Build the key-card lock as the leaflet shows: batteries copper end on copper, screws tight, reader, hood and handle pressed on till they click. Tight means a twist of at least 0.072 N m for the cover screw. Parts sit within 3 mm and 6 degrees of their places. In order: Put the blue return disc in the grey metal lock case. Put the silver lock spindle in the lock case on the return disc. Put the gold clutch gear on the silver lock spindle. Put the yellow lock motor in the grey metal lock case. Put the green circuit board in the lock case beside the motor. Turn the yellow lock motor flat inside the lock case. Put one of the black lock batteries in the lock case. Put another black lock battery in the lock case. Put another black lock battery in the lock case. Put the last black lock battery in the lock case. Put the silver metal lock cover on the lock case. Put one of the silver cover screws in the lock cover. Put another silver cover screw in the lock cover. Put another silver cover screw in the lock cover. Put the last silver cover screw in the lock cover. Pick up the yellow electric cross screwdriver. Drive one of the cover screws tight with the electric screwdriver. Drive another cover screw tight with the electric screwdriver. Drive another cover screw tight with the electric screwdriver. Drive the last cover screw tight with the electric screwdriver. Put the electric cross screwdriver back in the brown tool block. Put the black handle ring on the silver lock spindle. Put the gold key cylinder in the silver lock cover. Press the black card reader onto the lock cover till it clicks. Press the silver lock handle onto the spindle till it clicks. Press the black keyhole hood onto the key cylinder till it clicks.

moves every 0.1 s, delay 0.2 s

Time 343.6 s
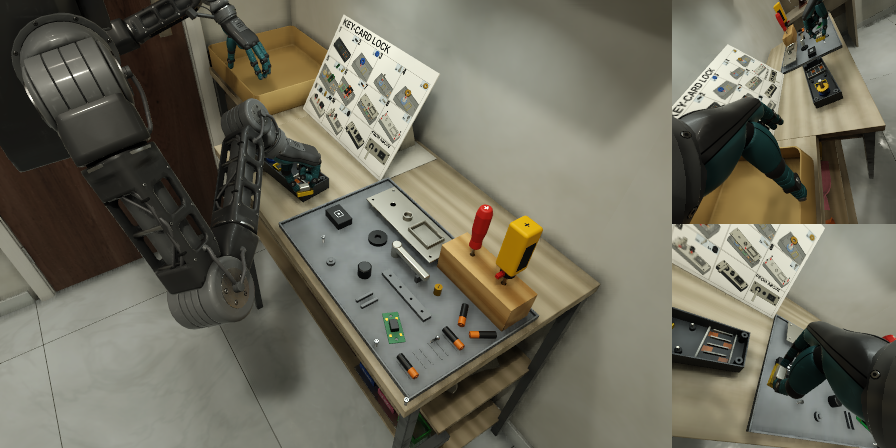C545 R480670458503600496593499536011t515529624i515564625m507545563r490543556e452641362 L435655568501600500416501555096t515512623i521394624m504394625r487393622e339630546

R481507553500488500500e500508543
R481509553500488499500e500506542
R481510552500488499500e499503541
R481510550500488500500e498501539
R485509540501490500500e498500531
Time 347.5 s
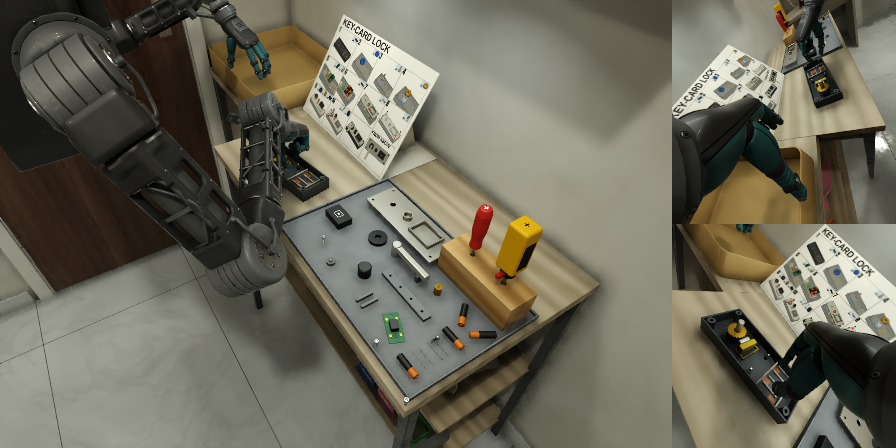C545 R475673478501600500543500590016t515525624i515569625m507542571r490541564e467633364 L435655568501600500416501555096t515512623i521394624m504394625r487393622e339630546

R517496466499481501500
R517497466500481501500m499501502
R516498465500480501500
R517499465500480501500m500501501
R517498466500480501500
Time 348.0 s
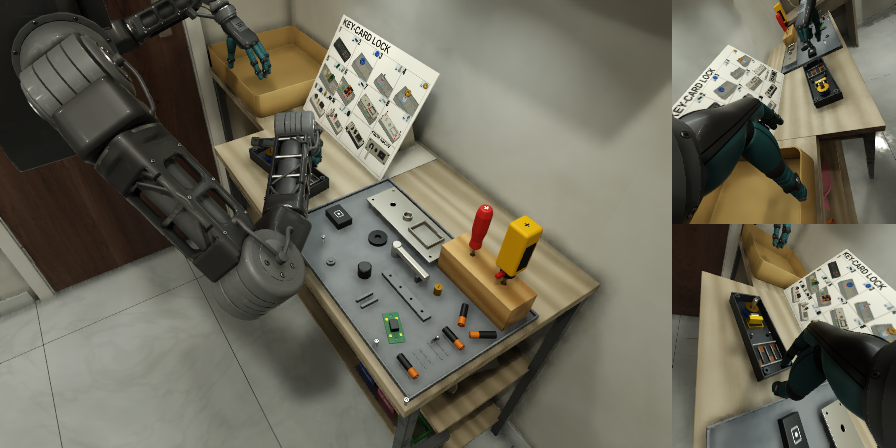C545 R484671460501600500508500600017t515525624i515570625m506543573r490540566e474616346 L435655568501600500416501555096t515512623i521394624m504394625r487393622e339630546

R517499466499480501500
R517499466499480500500
R517500465500480500500
R516500465500480501500
R516500466500480501500
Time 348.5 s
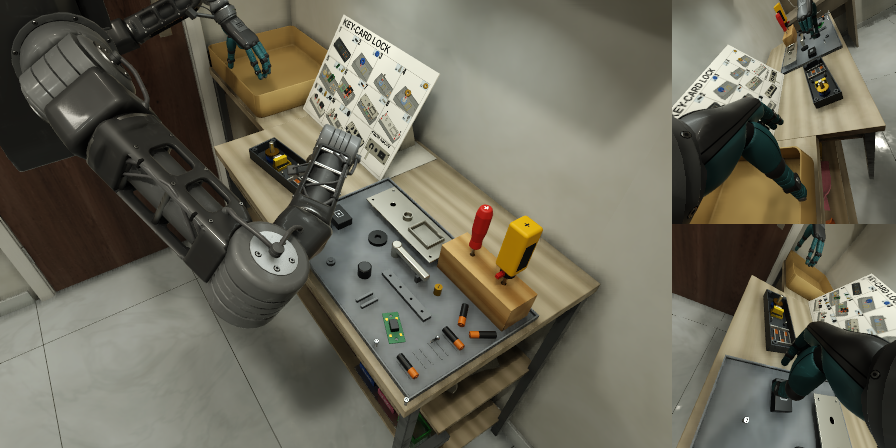C545 R494670440500600500468500595017t515525624i515570625m507543574r490540566e475603336 L435655568501600500416501555096t515512623i521394624m504394625r487393622e339630546

R516501467500480500500
R517501466499480500500
R517502465499480500500
R517502466499480500500
R517503466499480500500
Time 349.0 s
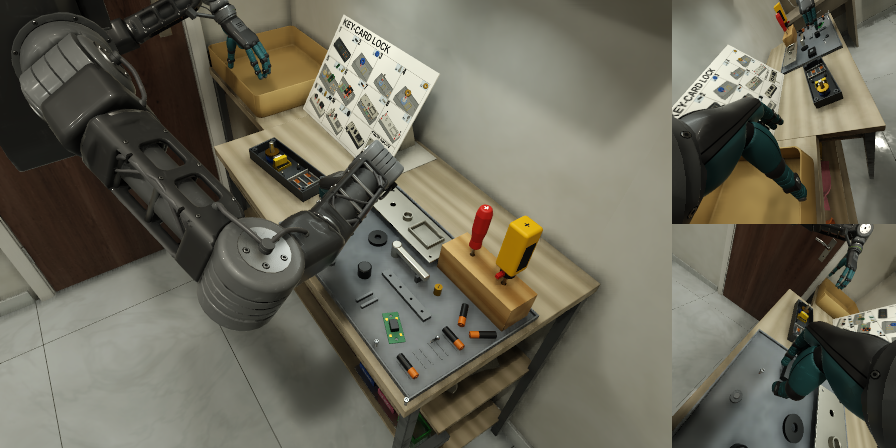C545 R502670422500600500436500577017t515525624i515570625m507543574r490540566e475599334 L435655568501600500416501555096t515512623i521394624m504394625r487393622e339630546

R517503466499480500500
R517503466500480500500
R517504466499480500500
R517505466499480500500
R517505466499480500500
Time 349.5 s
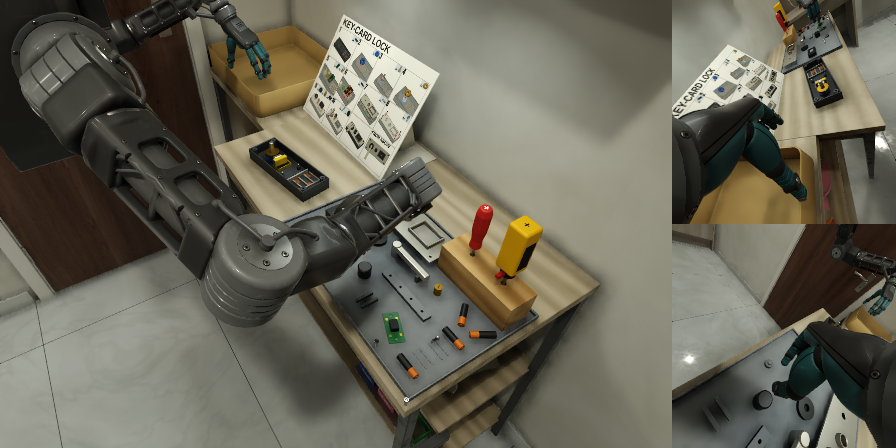C545 R510671406500600500415500553017t515525624i515570625m507543574r490540566e476599335 L435655568501600500416501555096t515512623i521394624m504394625r487393622e339630546

R517505466499480500500
R517506466499480500500
R517506466499480500500
R516506466499480500500
R516506467499481500500
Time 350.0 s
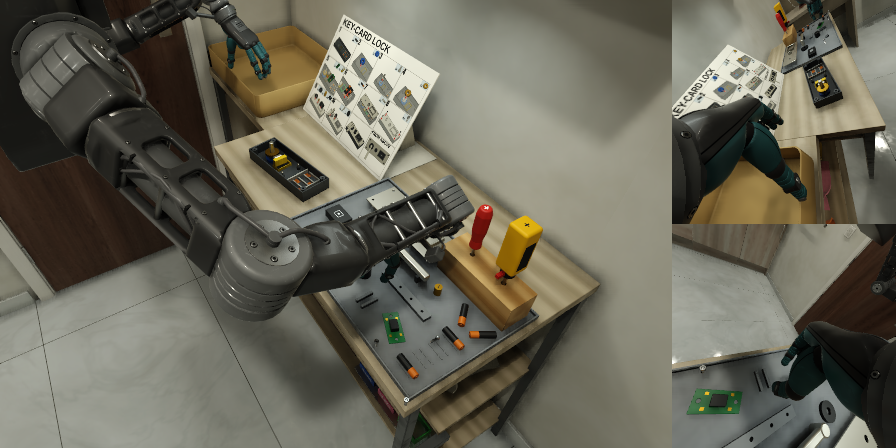C545 R520674386499600499401499515017t515525624i515570625m507543574r490540566e478600337 L435655568501600500416501555096t515512623i521394624m504394625r487393622e339630546

R513505473500485500500
R509503481500489499500
R506502489499493499500
R504501494499496500500
hold
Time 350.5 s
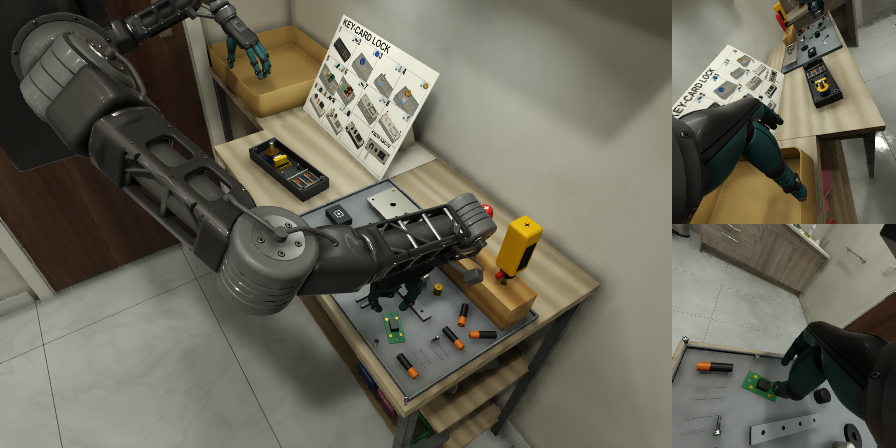C545 R525676374500600499400500492017t515525624i515570625m507543574r490540566e479600339 L435655568501600500416501555096t515512623i521394624m504394625r487393622e339630546

R500500499
hold
hold
hold
hold
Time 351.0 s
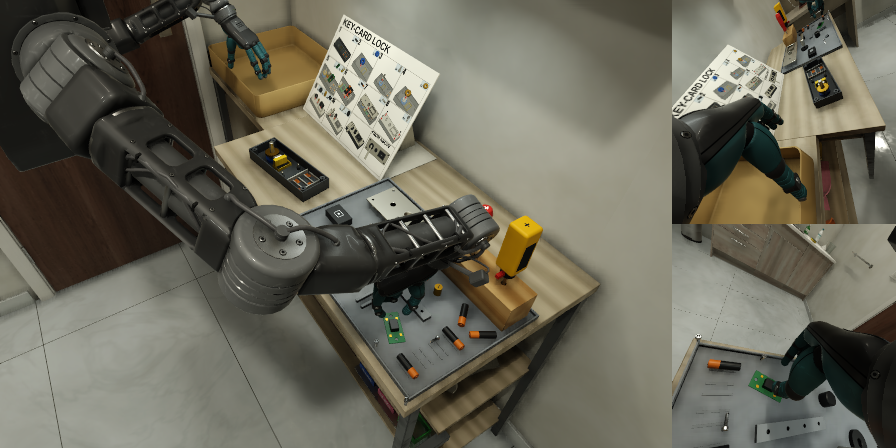C545 R526676373499600499401499489017t515524624i515570625m507543574r490540566e479600339 L435655568501600500416501555096t515512623i521394624m504394625r487393622e339630546

hold
Rt500499501i500501501m500500501
Rt500491502i501510502m499501512
Rt500479502i502519502m498512533
Rt500470499i505527499m498539546
Rt501473497i506522498m499558536
Ri506516497m502544515
Rm502526501
Rm501510499
